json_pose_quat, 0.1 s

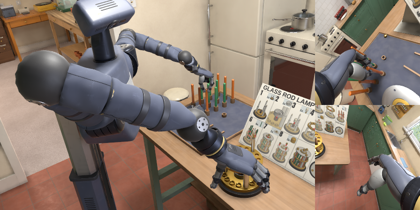R 414 -372 340, 0 0 -100, 100 0 0, 96, tips 15 -12 123, 21 106 124, 4 106 125, -13 107 122, -28 104 102. L 432 488 165, 0 0 -100, -97 -26 0, 6, tips 15 -35 124, 24 -55 125, 6 -56 125, -10 -40 59, -21 -41 53. Base. Camera 287 -917 892, -8 87 -49, 99 3 -11
{"right": {"position": [0.414, -0.372, 0.340], "rotation": [0.000, -0.707, -0.707, 0.000], "gripper": 0.096, "thumb": [0.015, -0.012, 0.123], "index": [0.021, 0.106, 0.124], "middle": [0.004, 0.106, 0.125], "ring": [-0.013, 0.107, 0.122], "little": [-0.028, 0.104, 0.102]}, "left": {"position": [0.432, 0.488, 0.165], "rotation": [0.000, -0.792, 0.610, 0.001], "gripper": 0.006, "thumb": [0.015, -0.035, 0.124], "index": [0.024, -0.055, 0.125], "middle": [0.006, -0.056, 0.125], "ring": [-0.010, -0.040, 0.059], "little": [-0.021, -0.041, 0.053]}, "base": [0.000, 0.000, 0.000]}

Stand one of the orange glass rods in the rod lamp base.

{"right": {"position": [0.413, -0.372, 0.340]}, "left": {"position": [0.431, 0.489, 0.187], "gripper": 0.000, "thumb": [0.015, -0.043, 0.122], "index": [0.023, -0.051, 0.124], "middle": [0.006, -0.052, 0.124], "ring": [-0.010, -0.041, 0.057], "little": [-0.021, -0.041, 0.052]}}
